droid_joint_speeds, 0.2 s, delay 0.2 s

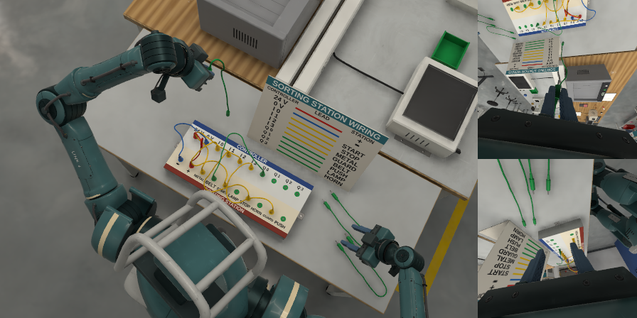R joints 77 91 -95 110 125 -59 -79, 357 -328 195, 9 64 -77, -99 14 0, 49. L joints 136 46 -87 92 112 -99 29, 444 202 600, 43 -18 -89, 39 92 0, 10. Torso joints 476. Base. Camera 57 -96 1511, 25 13 -96, 49 -87 1

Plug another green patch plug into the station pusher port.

[0.01, 0.01, 0.01, 0.01, 0.00, -0.02, 0.01, 0.55, 0.02, -0.32, 0.11, 0.09, 0.11, 0.16, 0.20, 1.00, -0.007, 0.000, 0.000, 0.00]
